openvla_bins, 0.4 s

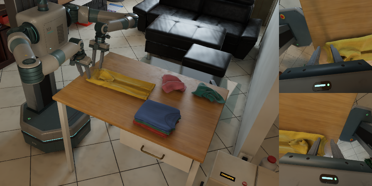R -346 -113 1615, 4 61 79, -91 -31 29, 44. L -291 -186 1718, -18 90 40, 91 31 -28, 44. Base. Camera 1728, 7 -78 -62

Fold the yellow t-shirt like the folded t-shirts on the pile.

127 134 134 126 126 127 87 127 134 133 131 130 128 87 128 128 128
